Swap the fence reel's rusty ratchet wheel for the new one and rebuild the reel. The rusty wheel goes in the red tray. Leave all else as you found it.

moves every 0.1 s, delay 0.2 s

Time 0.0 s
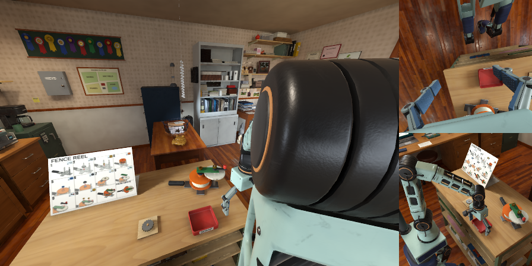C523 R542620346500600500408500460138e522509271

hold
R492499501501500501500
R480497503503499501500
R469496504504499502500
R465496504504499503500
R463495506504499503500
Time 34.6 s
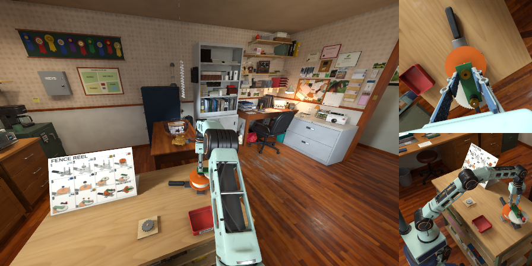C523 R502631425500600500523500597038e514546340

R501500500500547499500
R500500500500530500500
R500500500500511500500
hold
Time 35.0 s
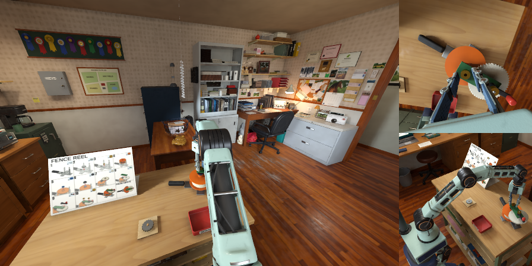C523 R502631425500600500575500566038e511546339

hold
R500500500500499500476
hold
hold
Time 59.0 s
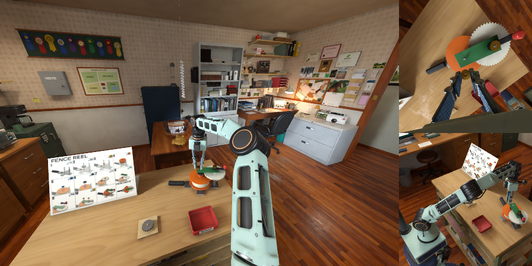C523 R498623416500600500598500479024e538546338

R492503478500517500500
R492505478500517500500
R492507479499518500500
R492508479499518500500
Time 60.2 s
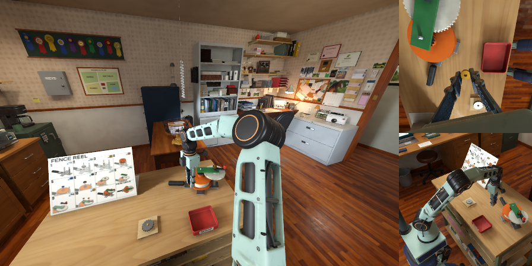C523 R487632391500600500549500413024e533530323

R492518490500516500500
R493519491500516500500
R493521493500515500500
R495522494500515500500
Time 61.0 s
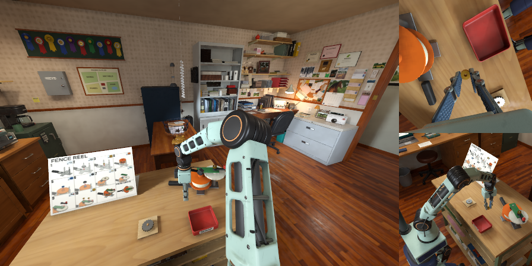C523 R481648384500600500506500400024e527531326

R501528500
R501518500
hold
hold
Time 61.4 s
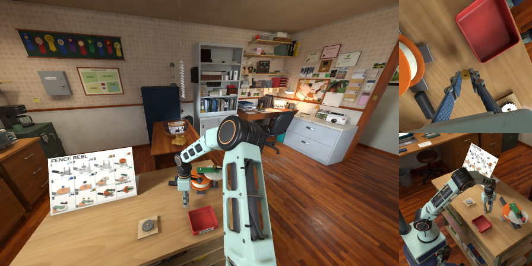C523 R481660384500600499499499400024e526536331

hold
hold
R500502500
R500504500500501500500
R500506500
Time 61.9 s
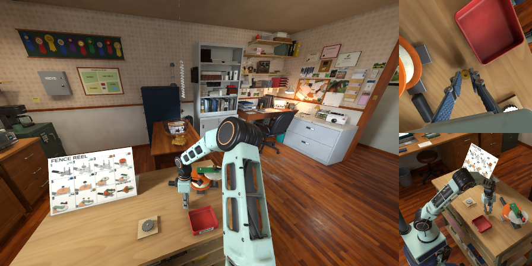C523 R481662384500600500499500400024e526537332

R500506500
R500506501
R500505501
hold
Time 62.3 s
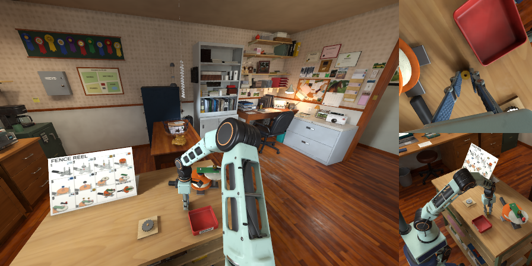C523 R482664384500600500498500400024e525538333

R500505501
hold
hold
R499503501
R499502501500500500514
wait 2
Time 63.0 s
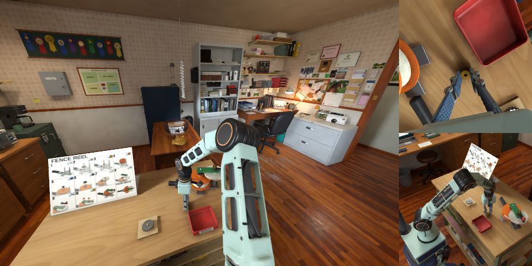C523 R481664384500600500498500400024e525538333

hold
hold
hold
R500488500500502500500
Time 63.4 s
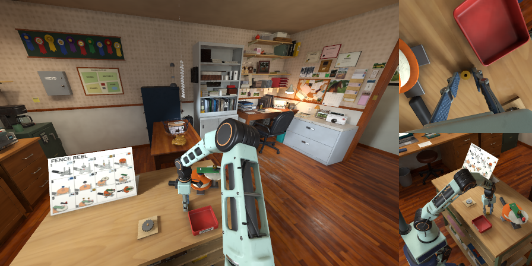C523 R481665384500600500498500400038e525538333

R500476501500504500500
R501474501500507500500
R501480501500509500500
R501483501500510500500
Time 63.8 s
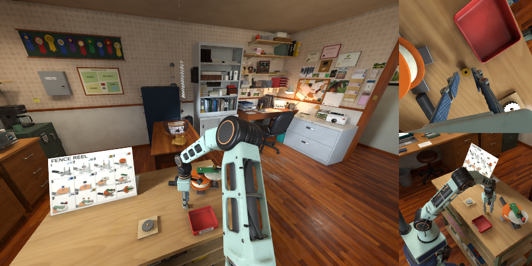C523 R481657384500600500492500400038e525534330

R500484500500511500500
R500485500500512500500
R501485500500513500500
R502486500500514500500
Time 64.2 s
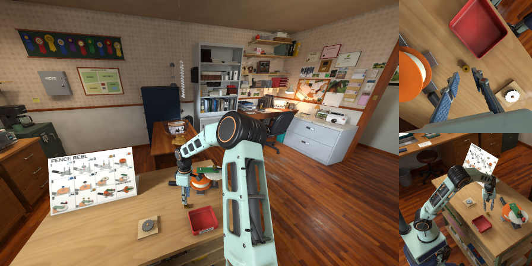C523 R482651384500600500478500402038e525531326

R502486500500514500500
R502487500499514500500
R503488500499514500500
R503489500500515500500
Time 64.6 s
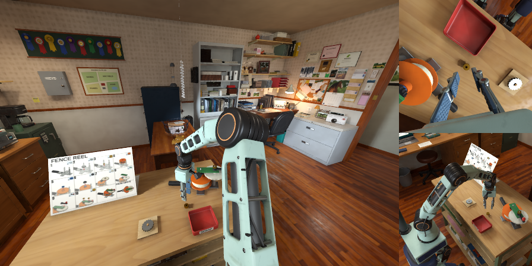C523 R482644384500600500459500409038e524528322

R504488501500515500500
R504488501500515500500
R504490502500516500500
R504490501500516500500
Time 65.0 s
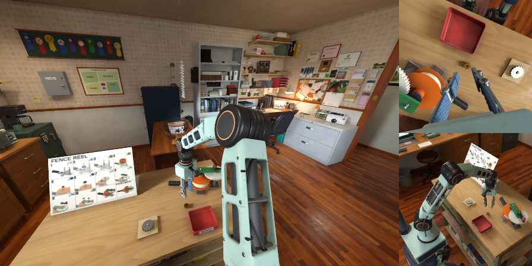C523 R484639385500600500439500420038e523526319

R505490501500516500500
R505490501500517500500e501497496
R505491501500517500500
R505492502500517500500
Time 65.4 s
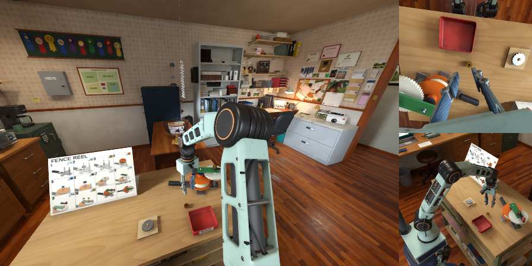C523 R486635385500600500422500438038e522524316

R504492502499517500500
R504492502499518500500
R505492503500518500500
R506491503500518499500
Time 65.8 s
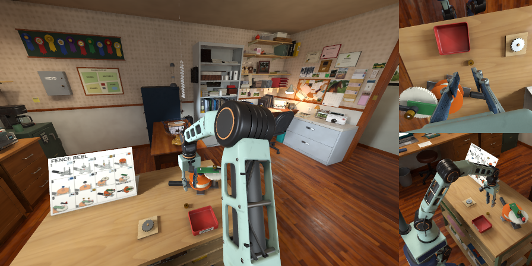C523 R488631386500600500408500460038e522522315

R507491504500518499500
R507492506500518500500
R507492506500518500500
R508492506500519500500
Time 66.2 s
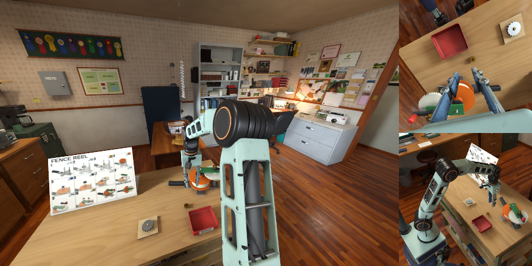C523 R490627387500600500401500487038e521522313

R508492506500519500500
R508492508500519500500
R508493509500518500500
R509493509500518500500
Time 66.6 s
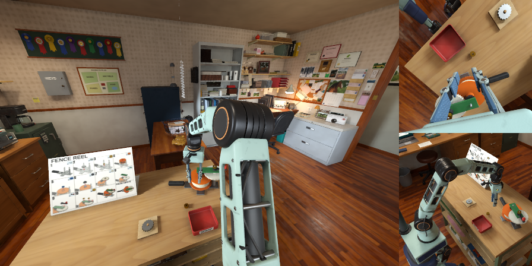C523 R494623391500600500402500519038e520521313

R510493508500519500500
R509494509500519500500
R509495510500519500500
R509495510500519500500
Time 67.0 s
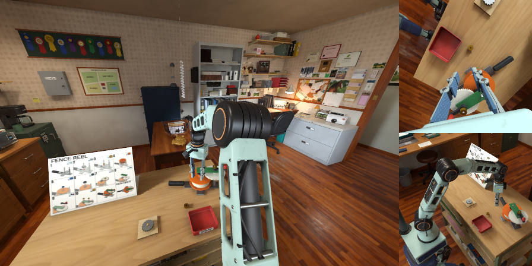C523 R498620395500600500411500545038e520522314

R510495509500519500500
R509496509500518499500
R509497510500518499500
R509498510501518500500
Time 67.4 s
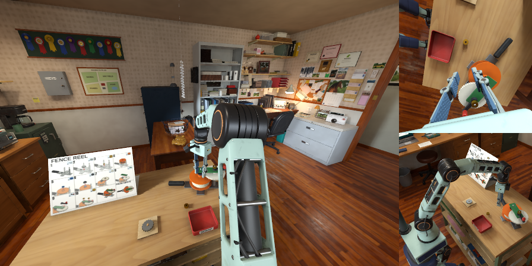C523 R502619398500600500425500566038e519523316

R510498510501519500500e504504505
R510498509500519500500
R509499509500518500500
R509500510500518500500
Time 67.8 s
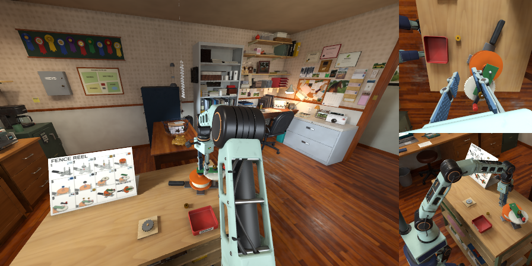C523 R506617402500600500446500584038e519525318

R510501511500518500500
R511501513500518500500
R511500512500516500500
R507500508501510500500
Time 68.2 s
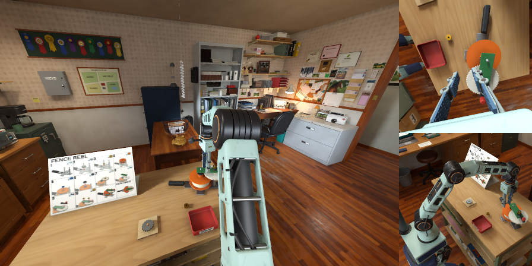C523 R510618407500600499471501596038e520527322

hold
hold
R500499500
R501500501500501500500
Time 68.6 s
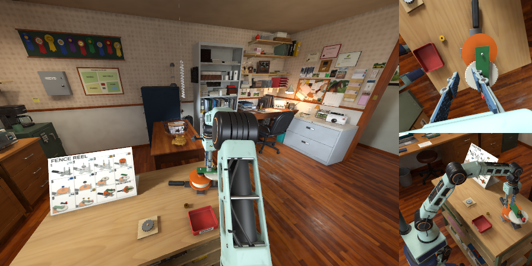C523 R512617410500600500483500599038e520529324

R505500506500507500500
R509501511500513500500
R511502514500516500500
R511502514500517500500
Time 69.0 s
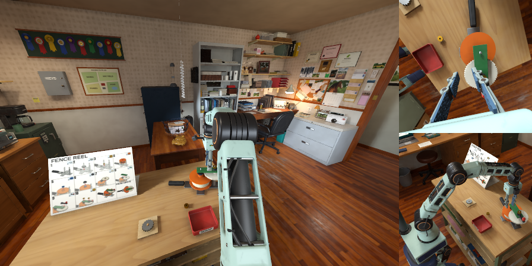C523 R514617412500600500490500600038e520530325

R511501514500517500500
R511501514500516500500
R509501513500515500500
R508501512500516500500
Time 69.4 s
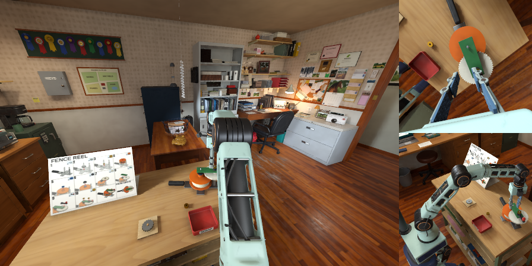C523 R519618418500600500518500598038e520536331

R507501510500515499500
R507500509500514499500
R506500507500514500500
R505501506501514500500
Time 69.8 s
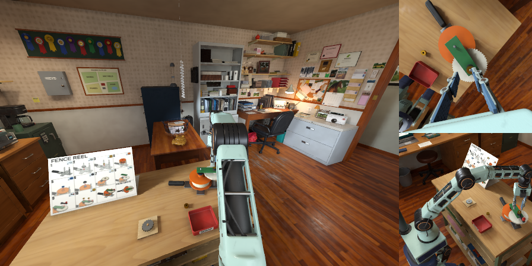C523 R522618422500600499538500593038e520540335

R504501505501513500500
R502501504500513500500
R502501503500513500500
R501502501500512500500
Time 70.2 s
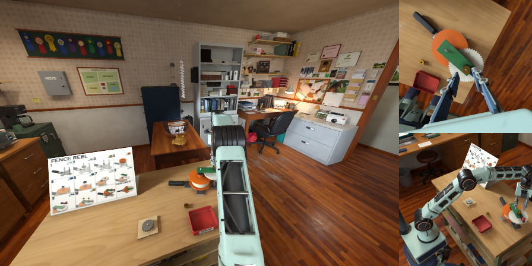C523 R524619425500600500558500582038e520543338

R501504500500511500500
R501508500500511500500
R500511500500511500500
R500511500500509500500
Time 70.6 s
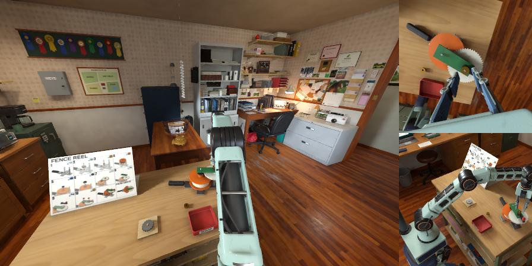C523 R524620425500600500570500571038e519544338

R500508501500506500500
hold
hold
hold
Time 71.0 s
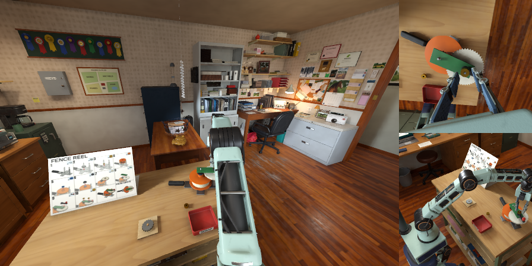C523 R524624426500600500578501563038e519544338

R500504499500497500500
R499509499500495500500
R499511500500494500500
R499510500500495500500
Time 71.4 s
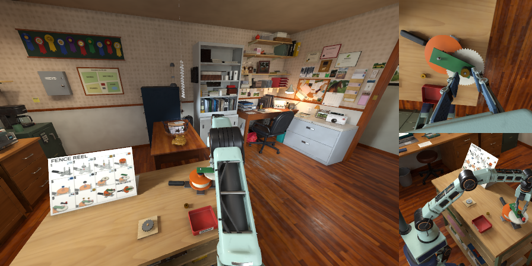C523 R524626425500600500575500566038e519544339

R500506500500497500500
hold
hold
R500500500500500500476
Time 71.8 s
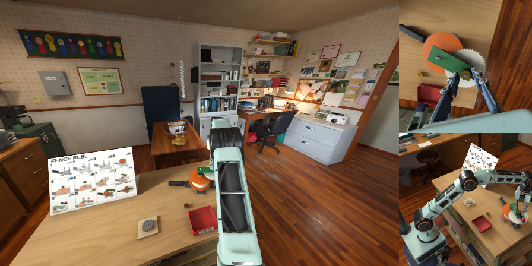C523 R524628425500600500572500569038e519545339

hold
hold
hold
hold
hold
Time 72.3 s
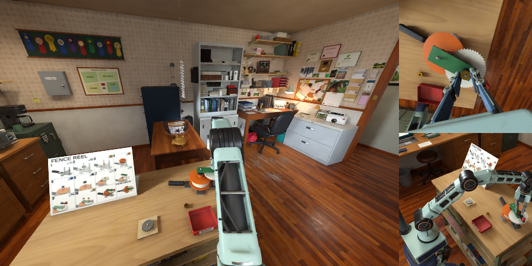C523 R524628425500600500572500569026e519545339

hold
hold
R500500500500478500500
R500499500501457500500
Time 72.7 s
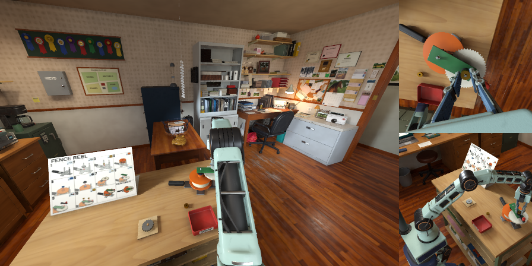C523 R524628425500600500572501569025e519545339

R500499500501449500500e512498498
R500499500500448500500e513499499
R500499500500448500500
R500499500500449500500
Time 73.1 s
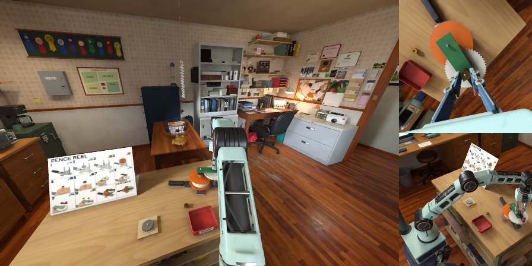C523 R524628425500600500521500598025e522544338

R500499500500449500500
R501499500500448500500
R501499501500449500500
R500499501500449500500
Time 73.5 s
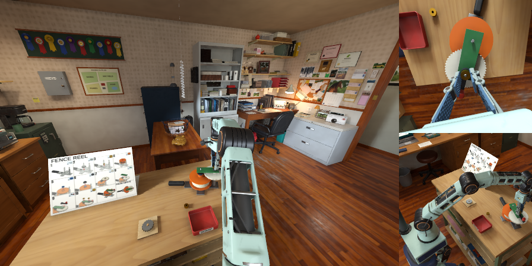C523 R524629425500600500447500585025e526544338

R500499501500449500500
R500499501500449500500
R500499501500449500500
R500499501500449500500e512505501
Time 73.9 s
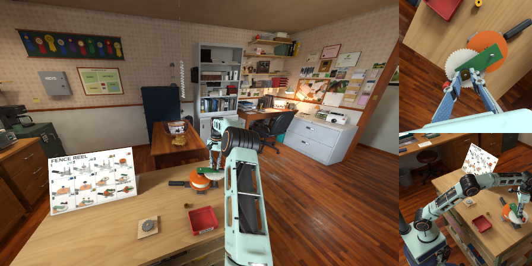C523 R524628425500600500401500514025e530545338

R500499501500449500500
R500499501500449500500
R500500501500449500500
R500500501500449500500
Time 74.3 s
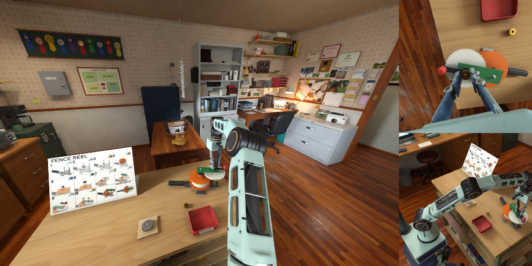C523 R524628425500600500419500442025e535547339

R500500501500449500500
R500500501500448500500
R500500501500448500500
R500500500500449500500
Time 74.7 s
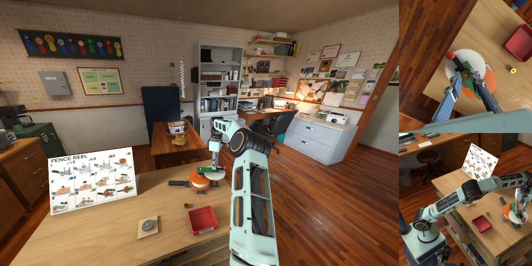C523 R524628425500600500473500404025e537548339

R499500500500449500500e511505501
R499500500500449500500
R500500500500449501500
R500500500500449500500
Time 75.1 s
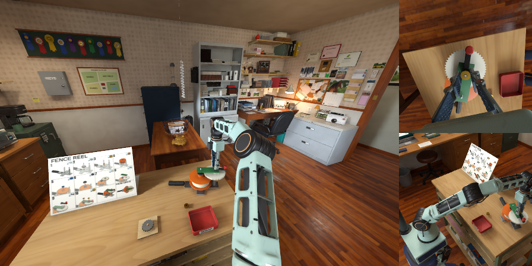C523 R524628425500600500547500412025e541550339

R500500500500449500500
R500500500500451500500
R500500500500463500500
R500500500499476500500
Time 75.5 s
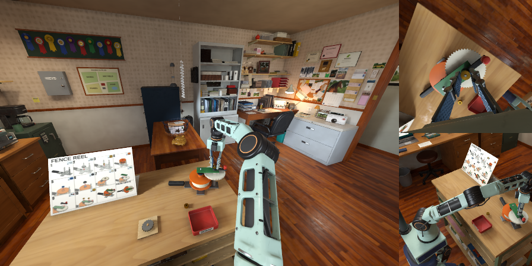C523 R524628425500600500597500477025e545552340

R500500500499482500500
R500500500500483500500
R500501500500483500500e507506501
R500501500500484500500e516518504
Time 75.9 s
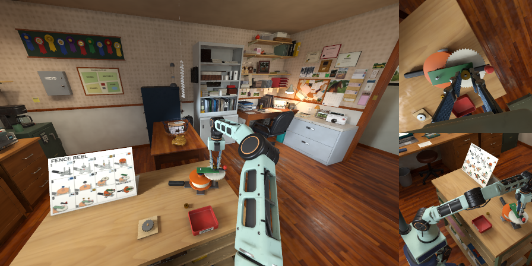C523 R524628425500600500600500506025e545553340

R500500500500490500500e515517504
hold
hold
hold
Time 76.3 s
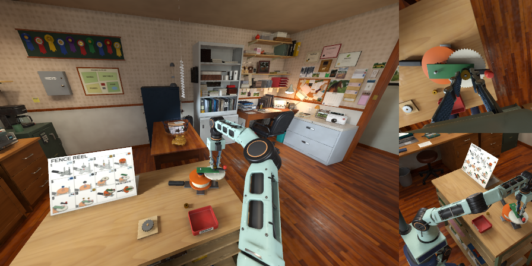C523 R524628425500600500597500525025e550558341

R500500500500500500515
R500500500500500500512
hold
R500500500
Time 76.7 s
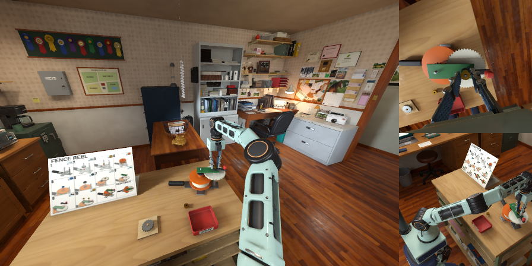C523 R524628425500600500597500525033e550559341

R500500500500504500500
R500500500500521500500
R500500500500539500500
R500499500500547500500
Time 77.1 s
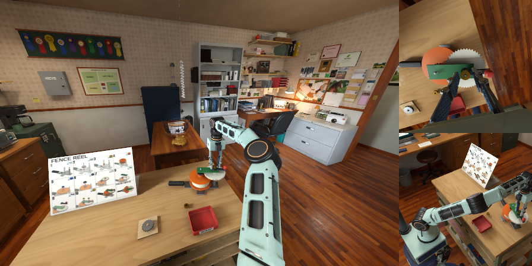C523 R524628425500600500598500519038e550558341

R500499500500549500500
R500500500500549500500e497496499
R500500500500549500500e497497499
R501501500500550500500e495495499
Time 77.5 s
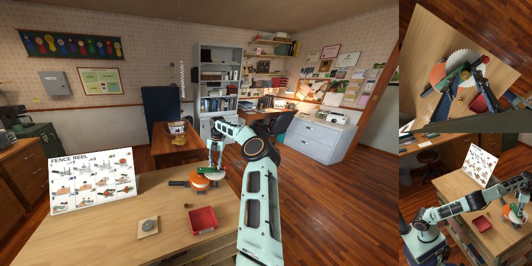C523 R524628425500600500582500443037e548555341

R500500500500549500500e494494498
R499499500500548500500e494494499
R500500500500549500500e494495499
R500500500500549500500
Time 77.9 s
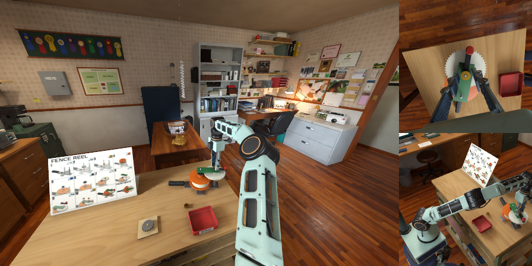C523 R524628425500600500531500405037e546554340

R500500500500550500500
R500499500500549500500
R500500500500549500500
R500500500500549500500
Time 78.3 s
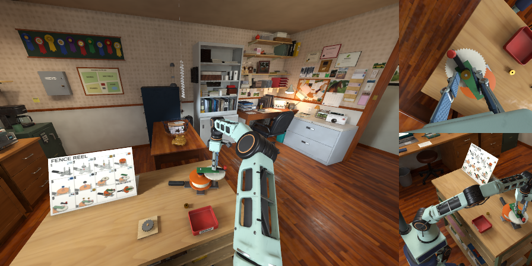C523 R525628425500600500451500413037e542550339

R500500500500550500500e494497500
R500499500500549500500e495498500
R500500500500549500500
R500500500500549500500
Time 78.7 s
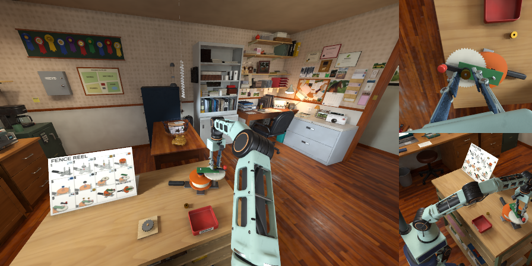C523 R524628425500600500408500460037e540549339

R500500500500549500500
R500500500500550500500
R500500500500549500500
R500500500500549500500
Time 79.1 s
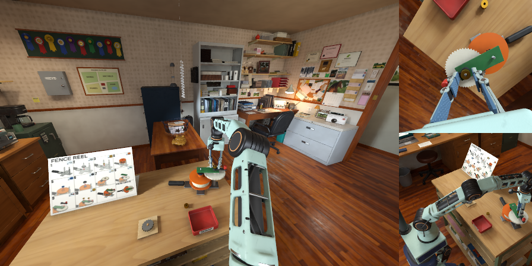C523 R525628425500600500405500532038e536547339

R500500500500549500500e494498500
R500500500500550500500e495498500
R500500500500549500500
R499500500500549500500
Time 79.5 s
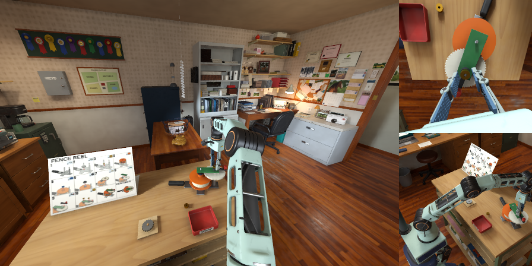C523 R524628425500600500452500588037e532546339

R500500500500550500500
R500500500500549500500
R500500500500548500500
R500500500500549500500
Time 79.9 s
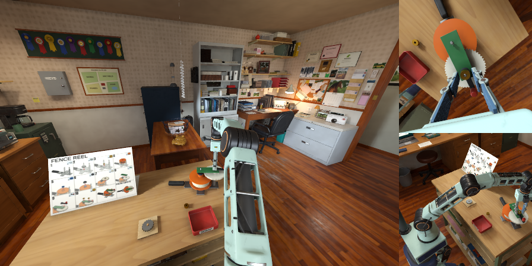C523 R524628425500600500532500595037e528545339

R500500500500549500500e494499500
R500500500500549499500e494500500
R501500501500546499500
R500500501500528500500
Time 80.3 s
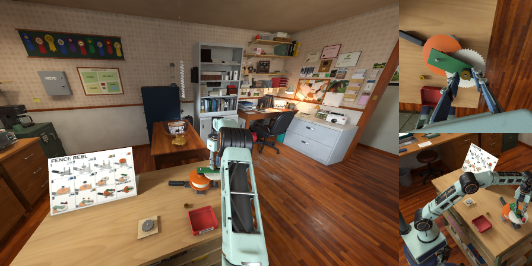C523 R524628425500600500583500556037e525545339

R500500500500510500500
hold
hold
R500500500500499500476
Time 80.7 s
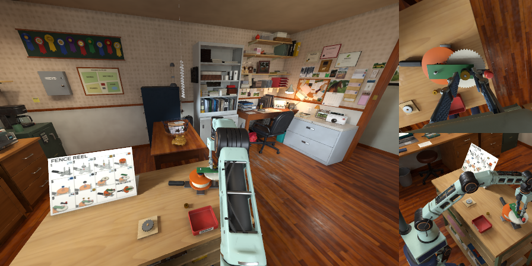C523 R524628426500600500597500524038e523545339

hold
hold
hold
hold
